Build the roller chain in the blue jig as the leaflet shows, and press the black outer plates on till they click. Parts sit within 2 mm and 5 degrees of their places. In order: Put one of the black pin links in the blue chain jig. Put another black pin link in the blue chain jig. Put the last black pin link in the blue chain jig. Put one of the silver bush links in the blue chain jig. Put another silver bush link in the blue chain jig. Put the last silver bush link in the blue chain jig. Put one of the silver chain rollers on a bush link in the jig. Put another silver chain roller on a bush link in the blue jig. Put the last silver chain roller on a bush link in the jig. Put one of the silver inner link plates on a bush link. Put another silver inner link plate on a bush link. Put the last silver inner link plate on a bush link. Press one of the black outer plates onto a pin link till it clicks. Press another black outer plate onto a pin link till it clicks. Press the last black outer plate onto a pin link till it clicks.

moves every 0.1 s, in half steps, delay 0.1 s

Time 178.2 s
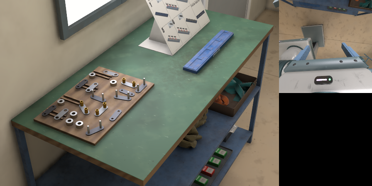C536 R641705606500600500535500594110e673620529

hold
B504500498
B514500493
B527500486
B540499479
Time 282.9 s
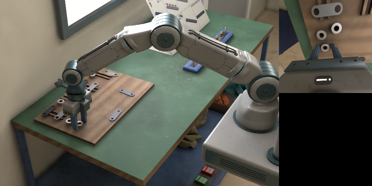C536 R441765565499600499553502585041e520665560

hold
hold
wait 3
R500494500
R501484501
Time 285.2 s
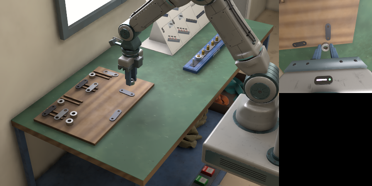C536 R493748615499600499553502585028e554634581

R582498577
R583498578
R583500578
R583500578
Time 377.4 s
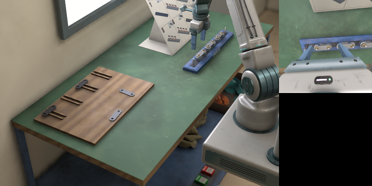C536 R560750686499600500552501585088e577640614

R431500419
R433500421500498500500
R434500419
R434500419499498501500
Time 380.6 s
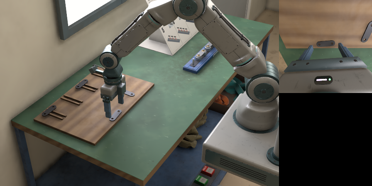C536 R473759581500600498544502590088e538643568

R503524500503500500500
R500522500
R501518499
R501514501
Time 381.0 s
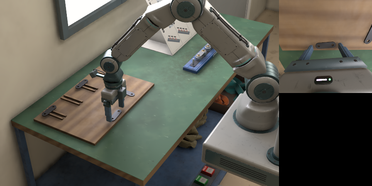C536 R473764580500600499544501590088e536645568

hold
R500502500
R500500500500500500476
hold
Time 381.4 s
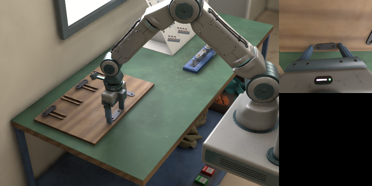C536 R474766581500600499544501590088e535646568

hold
hold
R500500500
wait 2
R500494500
R501484501
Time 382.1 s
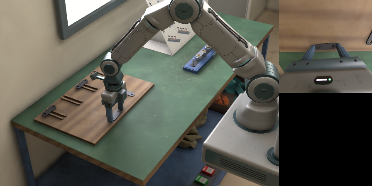C536 R474766581500600499544501590074e535646568

R506464506
R514446514
R530438532499502501500
R548440551
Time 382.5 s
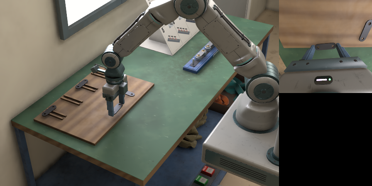C536 R476757583500600499544501590074e539642568

R563456567499504499500
R570474577
R573490580500504500500
R576496580
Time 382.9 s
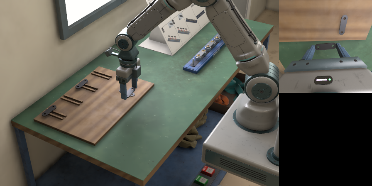C536 R491749600499600499547501588074e553633575

R576500580500502500500
R574500581501504499500
R574500581
R576498580500502500500
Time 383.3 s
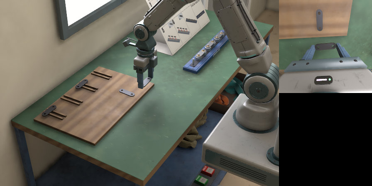C536 R507749617500600499548501588074e560630581

R576498580500504500500
R576500580
R574500578500502500500
R574500578500504500500
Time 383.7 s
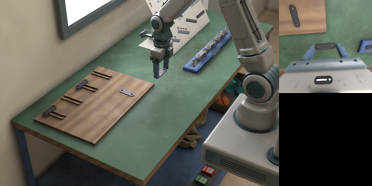C536 R521749632499600499550501587074e565630586

R574500581
R574500581501502499500
R574500581501504499500
R576500580
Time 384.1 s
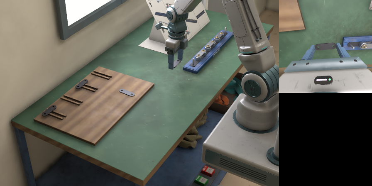C536 R539749651499600499552501585074e572631596

R574502578500502500500
R574506578500502500500
R568512571500504500500
R557516559
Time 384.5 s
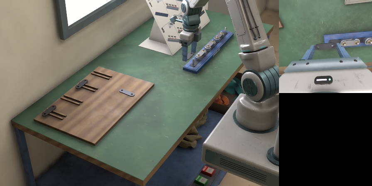C536 R554751668499600499554502584074e576634605

R537514539503502500500
R519510520503502500500
R507504507
hold
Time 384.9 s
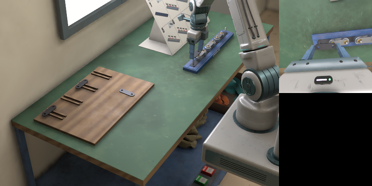C536 R559753673499600500555501583074e578636610

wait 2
R500500500
R500504500500498500500
R501508499
R501508499500498500500
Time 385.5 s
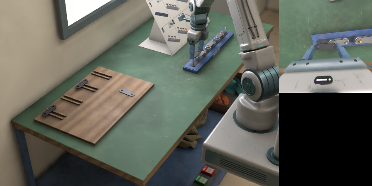C536 R559754673499600500554501584074e578637610

R500506500
R500506500
R500506500
R500504500
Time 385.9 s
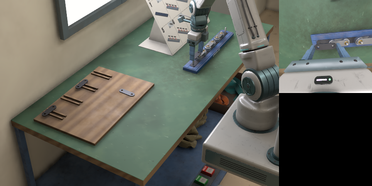C536 R560755673499600500554501584074e577637610

R500506500
R500508500
R500506500
R500502500
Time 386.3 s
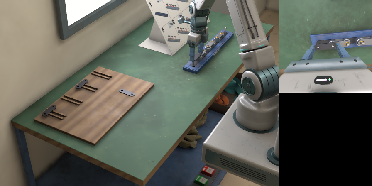C536 R560756673499600500554501584074e577638611

hold
hold
R500502500
R500504500
R500506500
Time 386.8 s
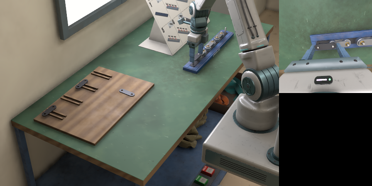C536 R560757673499600500554501584074e577638612

R500508500
R500510500
R500512500499500501500
hold
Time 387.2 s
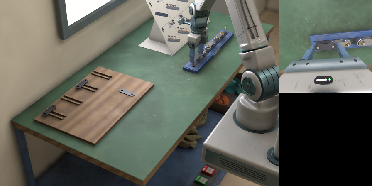C536 R560757673498600500554501584074e577638612

hold
R500508500
R500504500
R500502500
R500498500
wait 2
R500498500500500500514
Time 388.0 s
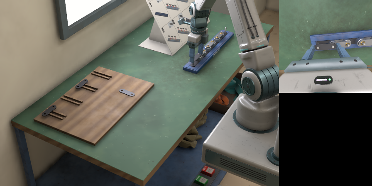C536 R560757673498600500554501584074e577638612

R500498500500500500512
hold
hold
hold
R500494500
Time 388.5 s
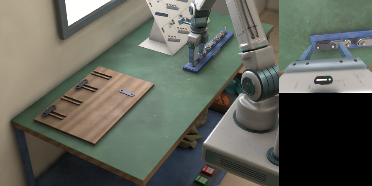C536 R560757673498600500554501584086e577638612

R499486499
R494472497
R483462494501500501500
R459466486
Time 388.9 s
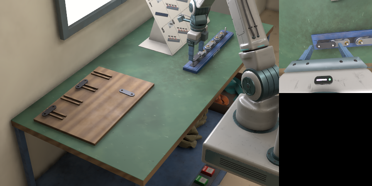C536 R558752673498600500554501584086e578636609

R437478480500498503505
R417492474500498503500
R406498471503500503500
R400500468503500503497
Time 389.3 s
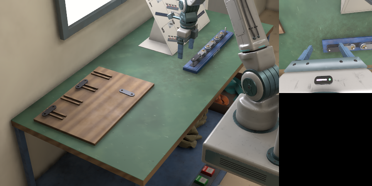C536 R542749668496600501553501585091e572635604

R400500468501498504500
R400500468e454512483
R400500468503498503500
R399500469
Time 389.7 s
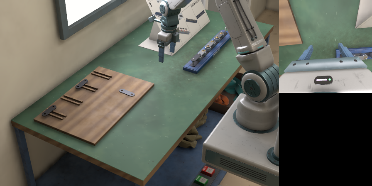C536 R520749661494600502552501585088e563637601

R402500469501500504500
R402500469501500504500
R400500468501498504500
R400500468
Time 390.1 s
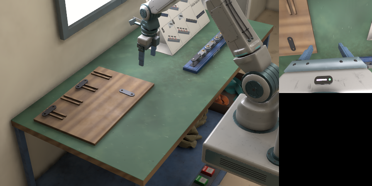C536 R499749654492600503552502586088e554641598

R400500468503498503500
R400500468
R400500468501500504500
R400500471501500504500
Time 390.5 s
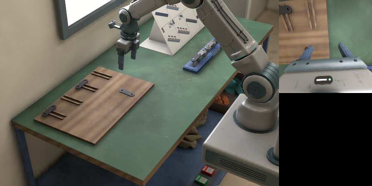C536 R481749648491599504551501586088e546646596

R399500469501498504500
R399500466503498503500
R400502468503498503500
R400506468503498506500
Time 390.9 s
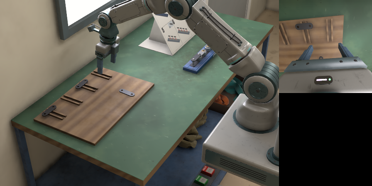C536 R459749641489599505551501586088e535655594

R403514468
R412524471501498504500
R426532474
R451528483503500503500
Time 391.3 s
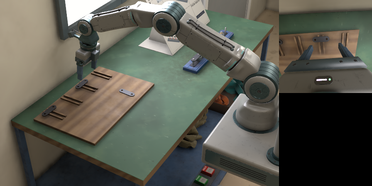C536 R440753634486599506550502587088e524669592

R472518491
R489506497
hold
hold
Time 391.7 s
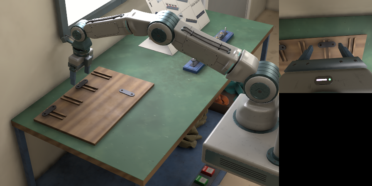C536 R434756633485599507550501587088e520677591

hold
R500510503499500501500
R501518504499502501500
R503526506
R501526504500502500500
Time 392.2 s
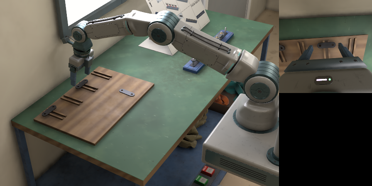C536 R435758633485599506550502586088e520678591

R501524501
R501518501
R501510499
R500506500
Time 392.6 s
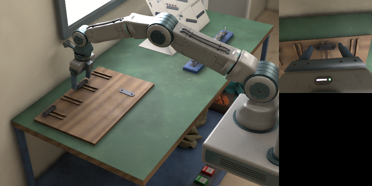C536 R435763634485599506551502586088e519680592

hold
hold
R500498500500500500476
hold
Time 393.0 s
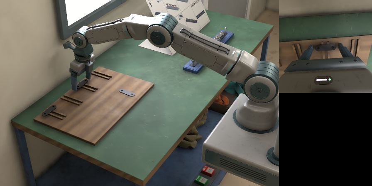C536 R435764634485599506551502586088e519681592

hold
hold
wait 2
R500494500
R503484500
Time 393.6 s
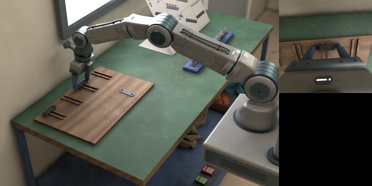C536 R435763634485599506551502586074e519681592

R508468503
R518454508
R541444519
R564446530
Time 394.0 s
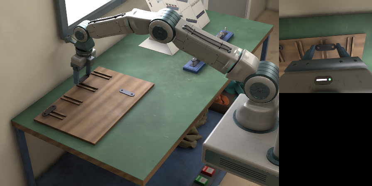C536 R437756635485599507551502586074e521676592

R587460539500502500500
R598478545
R602490546
R601496545
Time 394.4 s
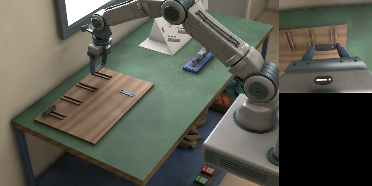C536 R456749643484599507552502586074e532660594

R602500544
R602500543
R601498545500502500500
R601498545
